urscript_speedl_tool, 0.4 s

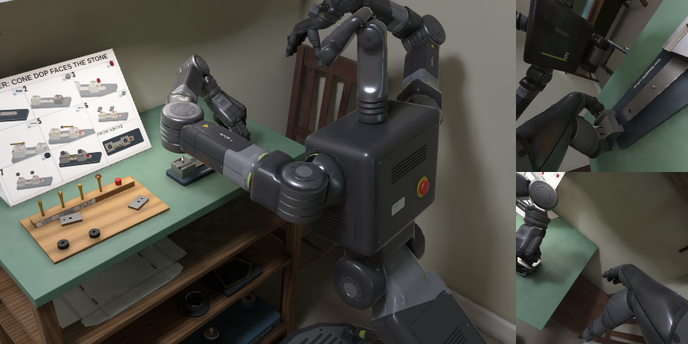R 144 557 1433, 0 100 0, -72 0 69, 96, tips 15 -12 123, 21 106 124, 4 106 125, -13 107 122, -28 104 102. L -51 758 1324, 26 92 28, -71 -1 70, 42, tips 16 -18 124, 24 -75 125, 6 -75 125, -10 -43 56, -22 -42 51. Camera 810, 1 55 83, 100 -2 0

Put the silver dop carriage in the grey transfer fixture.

speedl(in_tool([0.000, 0.000, 0.000, 0.00, 0.00, 0.00]), a=5) # right
rq_move(0) # right
set_thumb([0.000, 0.000, 0.000]) # right
set_index([0.000, 0.000, 0.000]) # right
set_middle([0.000, 0.000, 0.000]) # right
set_ring([0.000, 0.000, 0.000]) # right
set_little([0.000, 0.000, 0.000]) # right
speedl(in_tool([0.024, 0.001, 0.009, 0.02, 0.04, -0.01]), a=5) # left
rq_move(183) # left
set_thumb([0.000, 0.000, 0.000]) # left
set_index([0.000, 0.000, 0.000]) # left
set_middle([0.000, 0.000, 0.000]) # left
set_ring([0.000, 0.000, 0.000]) # left
set_little([0.000, 0.000, 0.000]) # left
